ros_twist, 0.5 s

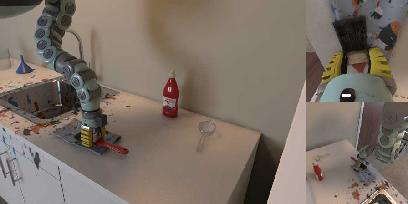R 155 -205 38, 0 -1 -100, 99 15 -1, 47. Camera -323 -785 520, 76 51 -41, 57 -82 2

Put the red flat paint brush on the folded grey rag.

twist: {linear: {x: -0.014, y: 0.112, z: 0.032}, angular: {x: -0.08, y: 0.00, z: -0.12}}
gripper: {position: 0.039}
